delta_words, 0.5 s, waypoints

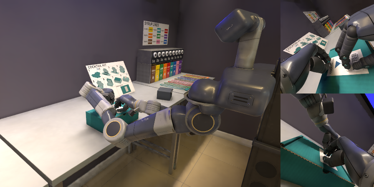R -109 391 914, -55 70 45, -54 -71 45, 4, tips 16 38 124, 21 57 125, 4 57 125, -12 58 121, -27 60 109. L -159 390 988, 15 89 44, -30 46 -83, 3, tips 15 -39 124, 21 -57 125, 4 -57 126, -12 -57 121, -27 -59 109. Base. Camera 1368, 1 31 95, 100 -4 0

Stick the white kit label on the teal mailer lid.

R right 8 down 4 away 8 tipaway 0 open 10t497490502i500501500m500500500r500501500l500500500 L right 1 down 6 tipaway 0 open 12t502512503i500501500m500501499r500500500l500499500 B500500500
